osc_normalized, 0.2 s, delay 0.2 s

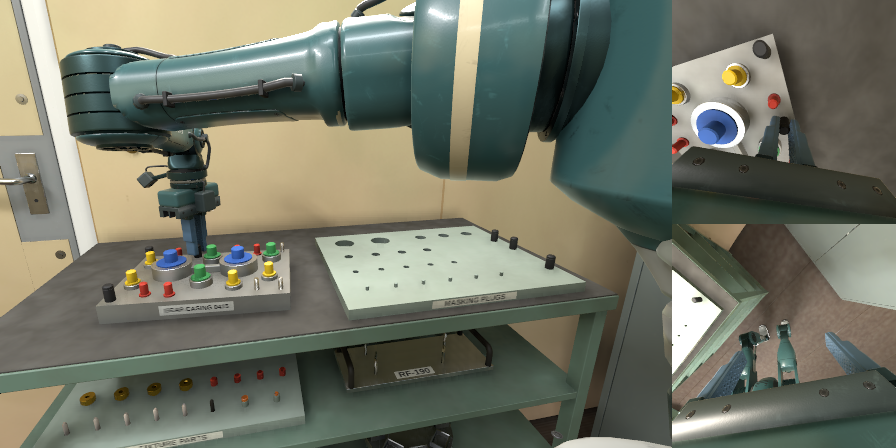R 341 -187 248, 0 0 -100, 0 -100 0, 110. L 250 696 51, 0 0 -100, 100 -1 0, 14. Base. Camera -270 210 292, 90 33 -29, 34 -94 -1

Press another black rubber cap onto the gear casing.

[0.000, 0.000, 0.000, 0.000, 0.000, 0.000, -1.00, 0.002, -0.003, 0.000, 0.000, 0.000, 0.000, 0.49, 0.000, 0.000, 0.000]
